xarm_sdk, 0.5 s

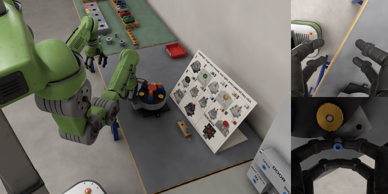R 487 72 63, -1 3 -100, -83 -56 -1, 9, tips 19 -14 131, 18 11 131, -18 5 129, -18 -5 129. L 460 336 123, 0 0 -100, 100 7 0, 52, tips 19 34 146, 18 -34 147, -18 -33 146, -18 34 147. Base. Camera -75 -721 1012, 46 55 -70, 76 -65 -1
right.set_servo_cartesian([487.3, 72.2, 63.3, -179.6, 1.5, -55.7])
right.set_gripper_position(61)
right.move_thumb(18.9, -14.3, 131.1)
right.move_index(18.4, 10.8, 131.0)
right.move_middle(-18.4, 5.4, 129.1)
right.move_ring(-18.4, -5.1, 129.5)
left.set_servo_cartesian([460.5, 335.7, 123.3, 179.9, 0.1, 94.1])
left.set_gripper_position(350)
left.move_thumb(18.5, 34.1, 146.1)
left.move_index(18.4, -33.9, 146.6)
left.move_middle(-18.4, -33.1, 146.2)
left.move_ring(-18.4, 33.6, 146.6)
base.move(0.0, 0.0, 0.0)

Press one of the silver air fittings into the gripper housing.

right.set_servo_cartesian([486.6, 71.2, 68.1, -179.4, 1.4, -55.8])
right.set_gripper_position(0)
right.move_thumb(18.9, -14.9, 131.9)
right.move_index(18.4, 10.2, 131.3)
left.set_servo_cartesian([459.5, 335.1, 124.1, 179.8, 0.0, 94.1])
left.set_gripper_position(353)
left.move_index(18.4, -34.0, 146.4)
left.move_middle(-18.4, -33.0, 146.1)
left.move_ring(-18.4, 33.4, 146.5)
base.move(-0.1, -0.1, 0.0)
